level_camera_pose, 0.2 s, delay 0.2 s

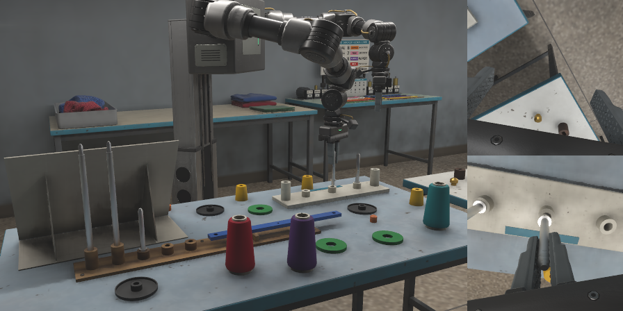R 330 356 1470, 0 100 0, -70 0 -71, 11. L 571 212 1763, 0 100 0, 35 0 94, 110. Camera 485, 0 22 98, 100 2 0
R583589617500600500430500429011 L643553691500600500535500594110

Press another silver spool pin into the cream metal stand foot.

R582589617500600500430500429000 L643553691500600500534500594110
